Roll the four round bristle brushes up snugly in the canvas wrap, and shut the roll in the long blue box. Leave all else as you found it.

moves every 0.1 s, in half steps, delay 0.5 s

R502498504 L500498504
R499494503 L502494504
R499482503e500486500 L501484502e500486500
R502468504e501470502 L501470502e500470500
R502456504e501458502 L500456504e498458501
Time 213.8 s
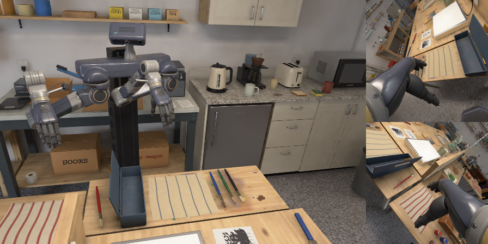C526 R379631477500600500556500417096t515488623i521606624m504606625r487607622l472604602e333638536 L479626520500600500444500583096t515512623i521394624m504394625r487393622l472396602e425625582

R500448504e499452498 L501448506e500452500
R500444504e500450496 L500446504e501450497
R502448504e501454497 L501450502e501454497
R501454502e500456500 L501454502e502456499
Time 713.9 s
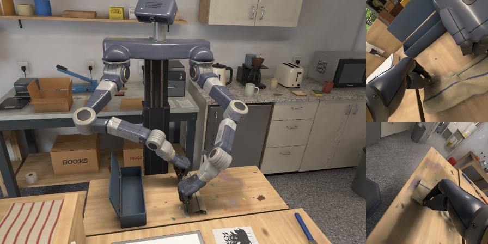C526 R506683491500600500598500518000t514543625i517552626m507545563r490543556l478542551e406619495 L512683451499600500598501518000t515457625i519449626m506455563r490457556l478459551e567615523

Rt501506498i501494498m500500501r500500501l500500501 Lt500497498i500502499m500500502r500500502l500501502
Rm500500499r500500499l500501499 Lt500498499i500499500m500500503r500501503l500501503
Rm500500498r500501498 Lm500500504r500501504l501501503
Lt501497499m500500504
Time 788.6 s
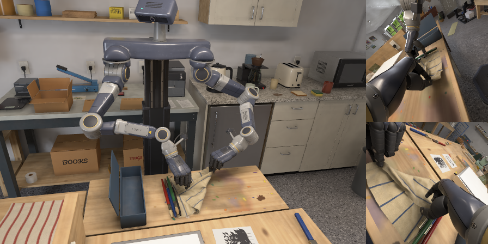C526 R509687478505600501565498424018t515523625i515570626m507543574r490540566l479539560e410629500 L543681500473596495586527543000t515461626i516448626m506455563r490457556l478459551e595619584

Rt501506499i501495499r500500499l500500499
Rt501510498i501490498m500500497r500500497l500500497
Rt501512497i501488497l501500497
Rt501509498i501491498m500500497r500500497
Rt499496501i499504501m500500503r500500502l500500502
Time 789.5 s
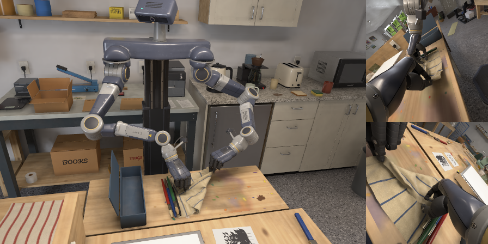C526 R509690478505600501565498424003t516534622i516559623m507543571r490540563l479539557e410630501 L543681500473596495586527543000t515461626i516448626m506455563r490457556l478459551e595619584

Rt499498501i499504501r500500503
Rt500501500i500501500m500500501r500500501l500500501
Rt501508498i501492498m500500497r500500497l501500497
Rl501500497
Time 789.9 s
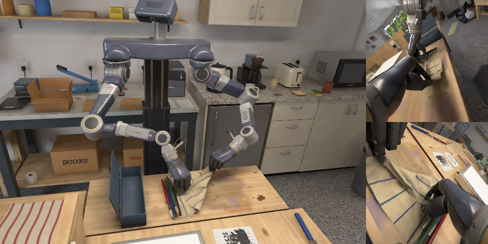C526 R509690478505600501565498424000t516536622i516557623m507544571r490540563l479539557e410630501 L543681500473596495586527543000t515461626i516448626m506455563r490457556l478459551e595619584

Rt499495502i499506502m500500502r500500502l500500502
Rt499498501i499504501m500500503r500500503l500500502
Rt500503500i500499500m500501500r500501500l500501500
Rt501509497i501492497m500500497r500500497l501500497
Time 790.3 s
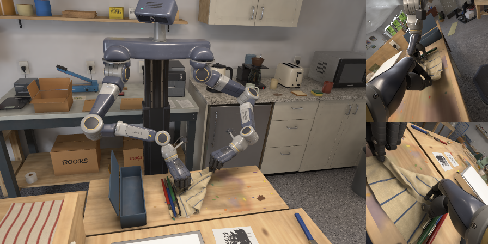C526 R509690478505600501565498424000t516537623i516557623m506543572r490540564l479539558e410630501 L543681500473596495586527543000t515461626i516448626m506455563r490457556l478459551e595619584

Rt500499501i500501501m500500501r500500501l500500501
Ri499505502
Rt500499501i500501501m500500502r500500502l500500502
Rt501507498i501493498m500500497r500500497l500500498
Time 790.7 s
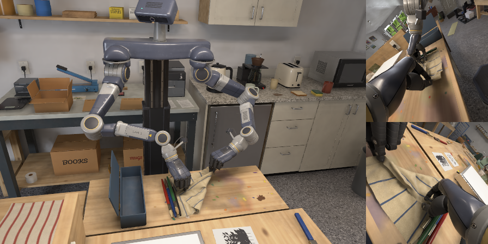C526 R509690478505600501565498424000t515536623i516559624m506543574r490540565l479539559e410630501 L543681500473596495586527543000t515461626i516448626m506455563r490457556l478459551e595619584

Rt501510497i502490497r500500497l501500497
Rt499498501i499502501m500500501r500500501l500500501
Rt499500500i500501500m500500502r500500502l500500502
Rt500505498i500496498m500500499r499501499l500500499
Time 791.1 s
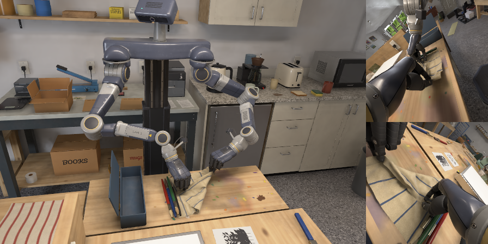C526 R509690478505600501565498424000t515538624i516559625m506543574r490540565l479539559e410630501 L543681500473596495586527543000t515461626i516448626m506455563r490457556l478459551e595619584

Rt501508497i501492497m500500497r500500497
Rm500500497
Rm500500497r500500497l501501498
Rm500500497l501501498
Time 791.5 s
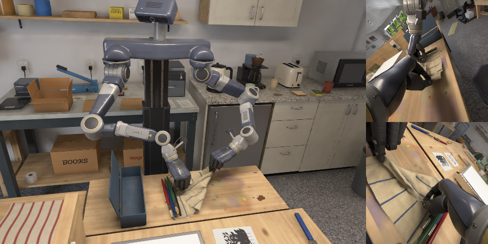C526 R509690478505600501565498424000t516541623i516555624m506543572r490540564l479539558e410630501 L543681500473596495586527543000t515461626i516448626m506455563r490457556l478459551e595619584

Rm500500497r500500497l501501498
Rm500500497r500501497l500500498
Rm500500497l500500498
Rm500500497r500501498l500500498
Rr499501498l500501498
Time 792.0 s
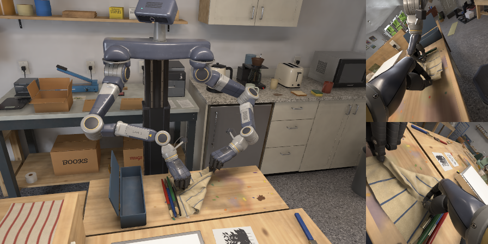C526 R509690478505600501565498424000t515543622i517553623m506543570r490540562l479540556e410630501 L543681500473596495586527543000t515461626i516448626m506455563r490457556l478459551e595619584

R498498501m500501498
R500490500r499501499
R504480495r500502499
R506474495
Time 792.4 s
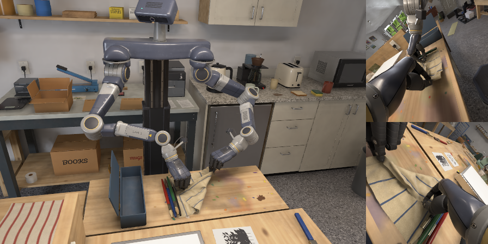C526 R509690478505600501565498424000t515543622i517553623m507544566r490541558l479540553e410630501 L543681500473596495586527543000t515461626i516448626m506455563r490457556l478459551e595619584

R506474495
R506476495t500498502i500503502m500499511r500497510l501498508e507484487
R506478495t500499502i500501502e507484487
R503486496t500500502l500498507e505490493
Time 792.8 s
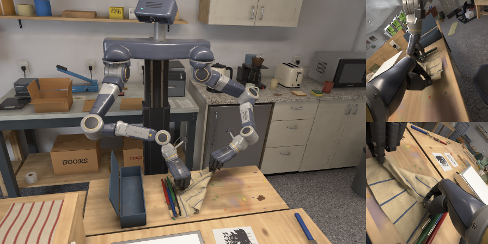C526 R509689478505600501565498424000t515543622i517553624m507545563r490542556l478541551e410630500 L543681500473596495586527543000t515461626i516448626m506455563r490457556l478459551e595619584

Rt500502500i500496500
Ri500497499l500500501
R496498502t501507498i501493498m500500499r500500499l500500499
Ri501493498m500500497r500500497l501500497
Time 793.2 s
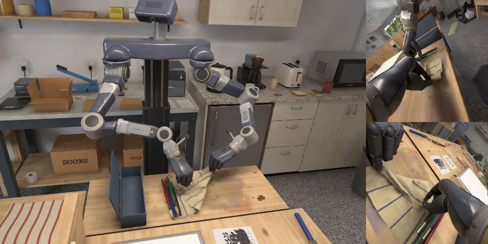C526 R511683476505600501565498424000t515541623i516555625m507543568r490541560l479540555e412627498 L543681500473596495586527543000t515461626i516448626m506455563r490457556l478459551e595619584

Rt501505499i501496499
Rt500504499
R500498500t500500499i500499499m500500501r500500501l500500501
R502498499498500501500t500494500i499504500m500500502r500500502l500500502
Rt500491500i499508500m500500503
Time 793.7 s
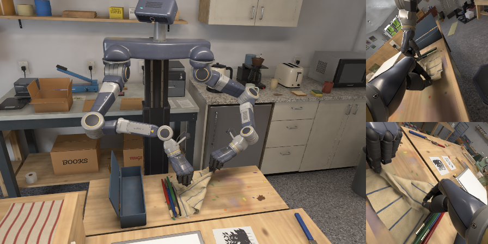C526 R511682476505600501565498424000t515542625i516553625m507544574r490540566l478539559e412626497 L543681500473596495586527543000t515461626i516448626m506455563r490457556l478459551e595619584

R503500501499500503500t500493500i499506500r500500502l500500502
Rt500491500i499508500
R502498499t500495500
R501498497498500501500t500492500i499508500
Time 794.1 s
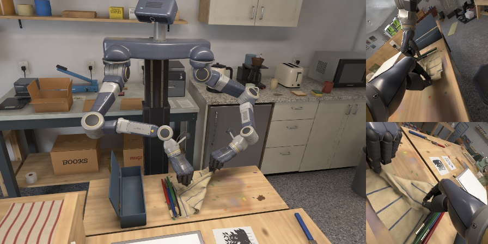C526 R512682476504600501565498424000t515541624i516554625m507544572r490540564l479539558e413626497 L543681500473596495586527543000t515461626i516448626m506455563r490457556l478459551e595619584

Rt500495500i500505500
R501498502498500501500t500492500i500507500
R501498502499500503500t500495500
R502500499t500493500i500507500
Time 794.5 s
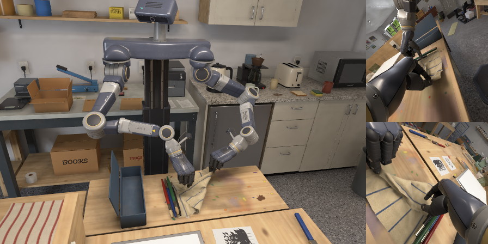C526 R512682476503600500565498424006t515532624i515562625m507544574r490540566l479539559e414626497 L543681500473596495586527543000t515461626i516448626m506455563r490457556l478459551e595619584

R502504499i500505500
R498514501
R496522502
R496526502
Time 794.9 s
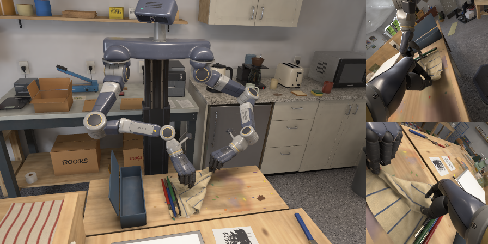C526 R513682475502600499565498424017t515524624i515569625m507544574r490540566l478539560e415625496 L543681500473596495586527543000t515461626i516448626m506455563r490457556l478459551e595619584

R498526501
R499526503
R498520501
hold
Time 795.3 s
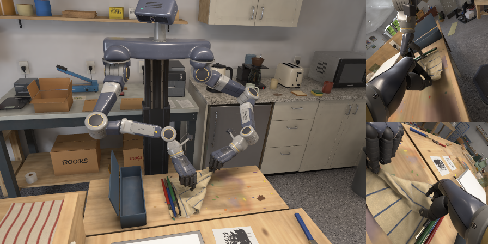C526 R513685475501600499565499424025t515519624i515575625m507544574r490540566l478539560e416626497 L543681500473596495586527543000t515461626i516448626m506455563r490457556l478459551e595619584

R498502501
R503502496e508494494
R506502490
R508502489
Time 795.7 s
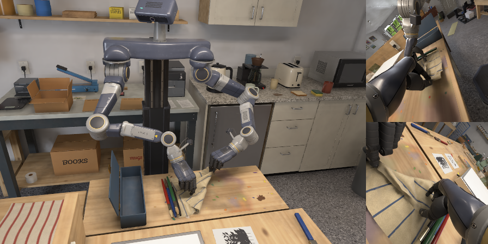C526 R513690475501600499565499424025t515519624i515575625m507544574r490540566l478539560e416629498 L543681500473596495586527543000t515461626i516448626m506455563r490457556l478459551e595619584

R505502493
R503502496t501502500
hold
hold
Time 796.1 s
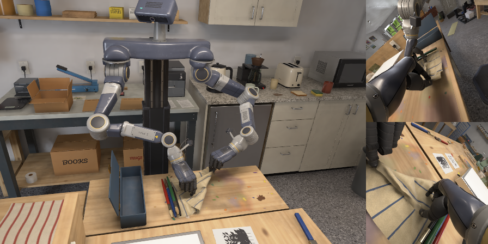C526 R514690474501600500565499424027t514517624i515575625m507544574r490540566l478539560e417628498 L543681501473596495586527543000t515461626i516448626m506455563r490457556l478459551e595619584

Rt502503500
hold
Rt501509500i500492500
Rt500513500i500488500
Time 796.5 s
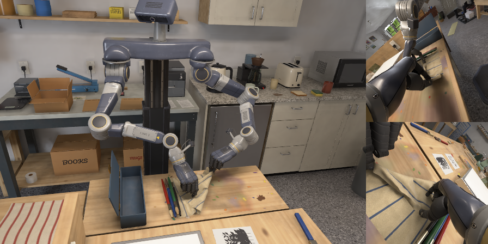C526 R515690473501600500565499424028t514517625i515575625m507544574r490540566l478539560e419628497 L543681500473596495586527543000t515461626i516448626m506455563r490457556l478459551e595619584

Ri500488500
Rt500512500i500494500
Rt500505500i500495500
Rt500505500
Rt501506498i501492498
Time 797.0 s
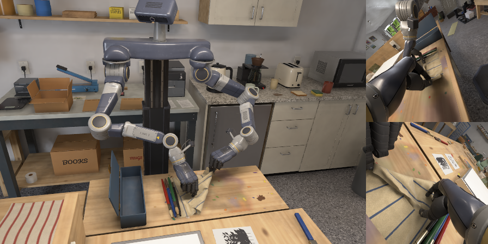C526 R515690473501600500565499424020t515522625i515569626m507544574r490540566l478539560e419627497 L543681501473596495586527543000t515461626i516448626m506455563r490457556l478459551e595619584

Rt502520493i503481493m500500497r500501498l500501498
Rt503523491i504479491r500500497l501500497
Rt501513496i502488496m500500497l501501497
Rt501509497i501493497m500500497r500500497l501501497
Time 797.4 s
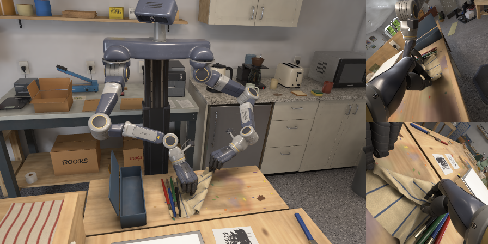C526 R515690473501600500565499424008t515530625i515561626m507544574r490540566l478539560e419627497 L543681501473596495586527543000t515461626i516448626m506455563r490457556l478459551e595619584

Rt500506498i500495498m500500497r500500497
R496500502t500504499i500497499m500500497l500500498
R496498502t500503499i500497499
R496496502t500499500i500502500m500500501r500500501l501500501
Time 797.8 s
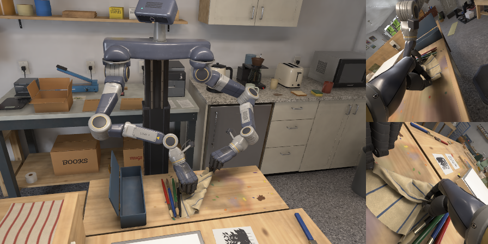C526 R515691472501600499565499424000t516538623i517552623m507544572r490540564l479539557e419628497 L543682500473596495586527543000t515461626i516448626m506455563r490457556l478459551e595619584

R498492501t500495501i499507501m500499504r500500502l500499504
R498488501t500494502i499509502
R498486501t500497502i499506502m500499504r500500502l500499504
R498488501t500499501m499500502r500500502l500500502
R498490501m499501502r500500502
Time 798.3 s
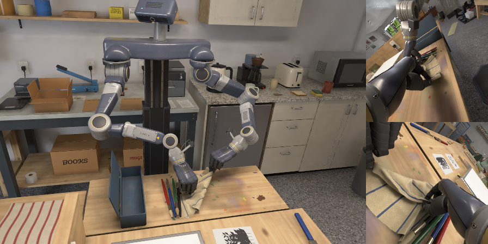C526 R515691473501600499565499424000t515538623i517553624m507544568r490540561l479540555e419628497 L543681500473596495586527543000t515461626i516448626m506455563r490457556l478459551e595619584

Ri500499500r500500502
hold
Rt499503500i500497500
Rt500505499i500496499
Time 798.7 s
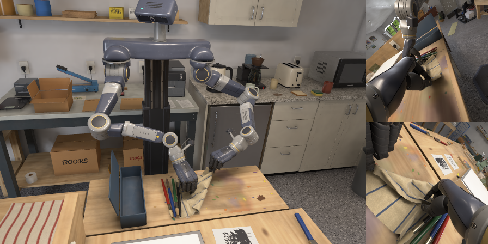C526 R515689473501600499565499424004t515532625i516561625m507543572r490540563l479539558e418627497 L543681500473596495586527543000t515461626i516448626m506455563r490457556l478459551e595619584

Rt500503500i500497500
Ri500499500
Rt500502500i500498500
Rt500505500i501495500
hold
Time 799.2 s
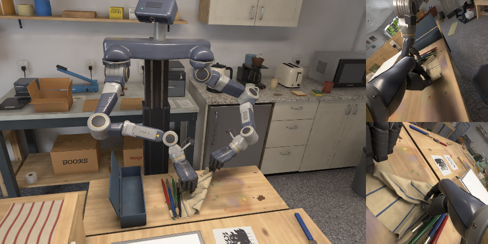C526 R515688472501600499565499424003t515534625i516560626m506544574r490540566l479539560e418627497 L543681500473596495586527543000t515461626i516448626m506455563r490457556l478459551e595619584

Rt500505500i501495500
Rt500506500i501494499
Rt500507499i501493498
Rt500508499
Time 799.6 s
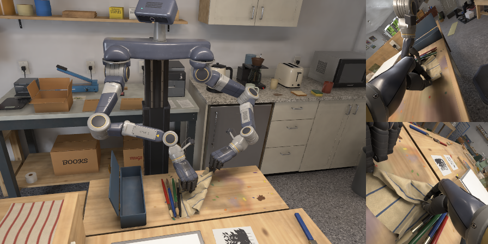C526 R515688472501600499565499424000t515538624i516556626m506544574r490540566l479539560e418627497 L543681500473596495586527543000t515461626i516448626m506455563r490457556l478459551e595619584

Rt500507497i501492497m500500499
Rt501512496i502487496m500500497r500501498l500500498
Rt502516494i503482493r500500497l501500497
Ri503483494m500500497
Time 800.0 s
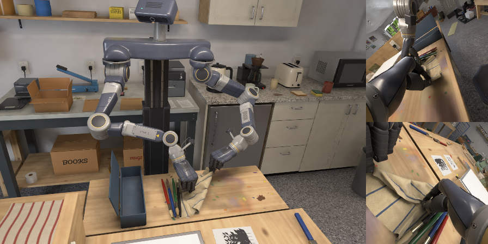C526 R515688472501600499565499424000t515540626i517554626m506544574r490540566l479539560e418627497 L543681500473596495586527543000t515461626i516448626m506455563r490457556l478459551e595619584

Rm501500497r500500497l501501497
Rm501500497r500500497
Rm500500497l500500498
Rm500500497r500500497l500500498
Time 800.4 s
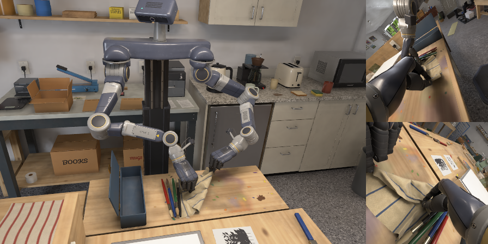C526 R515688472501600499565499424000t515540626i517553626m506544572r490540564l479539558e418627497 L543681500473596495586527543000t515461626i516448626m506455563r490457556l478459551e595619584

Rm500500497l500500498
Rm500500497r500501497l500501498
Rm500500497l500501498
R504490498
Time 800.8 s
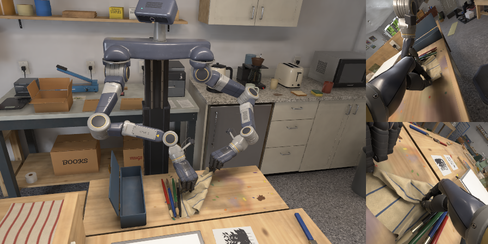C526 R515688472501600499565499424000t516540626i520552626m507544569r490540561l479540555e418627497 L543681500473596495586527543000t515461626i516448626m506455563r490457556l478459551e595619584

R511478494m500501498r499501499l500501498
R514474493
R512474493r499501499
R507482496r500501499
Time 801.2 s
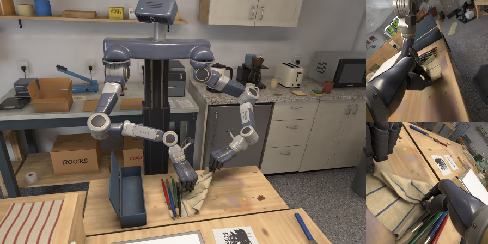C526 R515688472501600499565499424000t516540626i521552626m506544565r491541558l479541553e418627497 L543681500473596495586527543000t515461626i516448626m506455563r490457556l478459551e595619584

Rr500502499
hold
hold
hold
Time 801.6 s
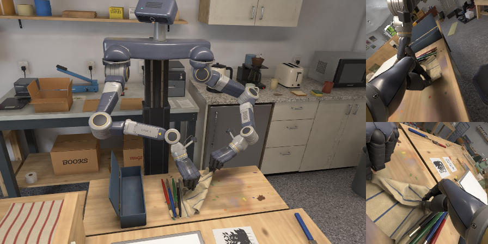C526 R518683471501600499565499424000t516540626i521552626m506545563r490542557l478541551e421625495 L543682500473596495586527543000t515461626i516448626m506455563r490457556l478459551e595619584

hold
hold
hold
hold
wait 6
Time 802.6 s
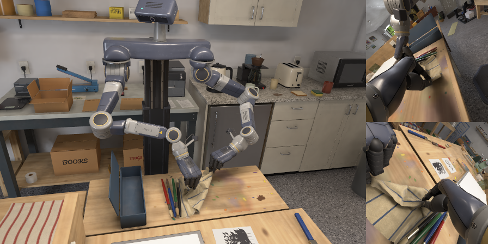C526 R519682471501600499565499424000t516540626i521552626m506545563r490543556l478542551e421624495 L543681500473596495586527543000t515461626i516448626m506455563r490457556l478459551e595619584

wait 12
R510484493499492494500e500484491
R523468483501484488500e498478488
R527464479503480485500e499478489
R531466477503478485500
R535472477501476484500
R542480480499472485500
R544488481499472485500
R549492481496472484500 L499498503
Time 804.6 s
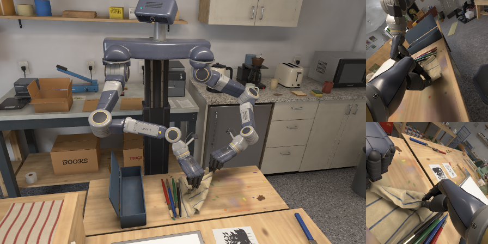C526 R523677468508600501572495431000t516540626i521552626m506545563r490543556l478542551e421620493 L543681500473596495586527543000t515461626i516448626m506455563r490457556l478459551e595619584

R548498484496474484500 L506500503497506499500
R547502486495476487500 L515500503497512499500
R545510492495476487500 L517500502497514499500
R543516496495478487500 L518498504496514500500
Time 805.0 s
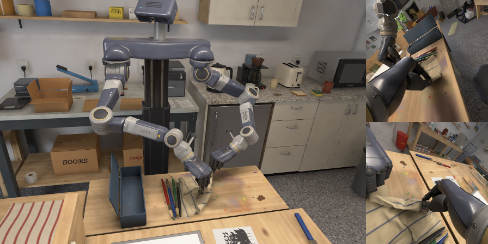C526 R533673463518598504584486447000t516540626i521552626m506545563r490543556l478542551e425617491 L543682500473596495586527543000t515461626i516448626m506455563r490457556l478459551e595619584

R538522500496480488500 L518500504496514500500
R537524505495484491500 L518500504497512499500
R535526506495486491500 L516504505497508499500
R531524504496490493500 L516506505499504498500
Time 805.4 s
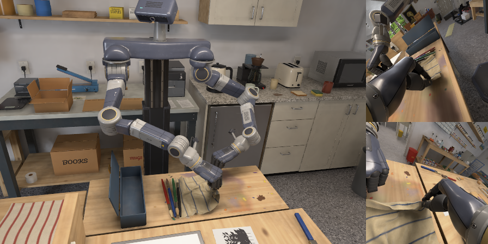C526 R544674459527596505590476464000t515540626i521552626m506545563r490543556l478542551e434619493 L546682501473596495589527536000t515461626i516448626m506455563r490457556l478459551e595619582

R526520507497494495500 L515508503499502498500
R523518506 L515508503
R521518505 L514510504
R519514506 L514508504e502498495
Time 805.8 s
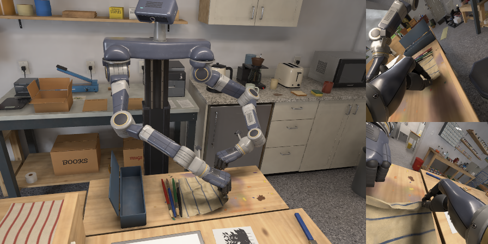C526 R553679459534594507592469476000t515540626i521552626m506545563r490543556l478542551e446624498 L551682501472596495592528528000t515461626i516448626m506455563r490457556l478459551e595620581

R512506505 L508504503
hold
hold
hold
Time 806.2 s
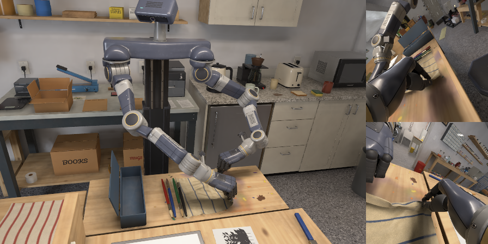C526 R559684460535593507592467479000t515540626i521552626m506545563r490543556l478542551e457624503 L554685502473596495592528527000t515461626i516448626m506455563r490457556l478459551e594620581

hold
R497498504
R497502504 L499502503
R498506501 L500508504
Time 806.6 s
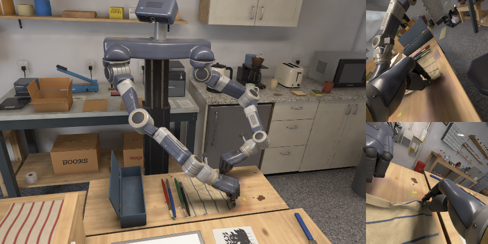C526 R561685460535593507592467479000t515540626i521552626m506545563r490543556l478542551e460623504 L556685502473596495592528527000t515461626i516448626m506455563r490457556l478459551e595620581

R498510501 L498514505
R499510503 L498516505
R495508503t501515495i499486494m500500501r500499501l500500501 L498510505t501485495i502513495m500501501r500500501
R492502502t501507497i498493497m500499505r500498503l501498502 L495504503t501493497i501506498m500501505r500500503l500501501
